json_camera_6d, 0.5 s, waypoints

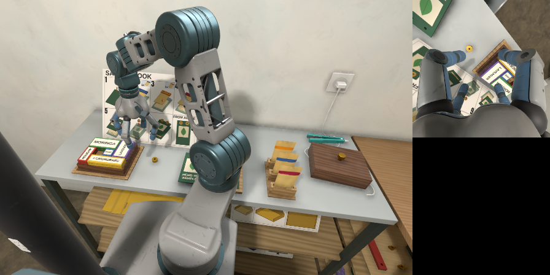R -249 -14 796, -5 77 63, -99 -14 9, 96, tips 0 -56 158, 59 0 158, 0 59 158, -59 0 158. Base. Camera 662, 3 -76 -65
{"arm": {"position": [-0.249, -0.014, 0.796], "rotation": [-0.157, 0.620, -0.769, -0.986, -0.139, 0.090], "gripper": 0.096, "thumb": [0.000, -0.056, 0.158], "index": [0.059, 0.000, 0.158], "middle": [0.000, 0.059, 0.158], "ring": [-0.059, 0.000, 0.158]}, "base": [0.000, 0.000, 0.000]}

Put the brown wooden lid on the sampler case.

{"arm": {"position": [-0.098, -0.019, 0.779], "rotation": [-0.132, 0.610, -0.781, -0.990, -0.123, 0.072], "gripper": 0.051, "thumb": [0.000, -0.031, 0.158], "index": [0.036, 0.000, 0.158], "middle": [0.000, 0.036, 0.158], "ring": [-0.035, 0.000, 0.158]}, "base": [0.000, 0.000, 0.000]}
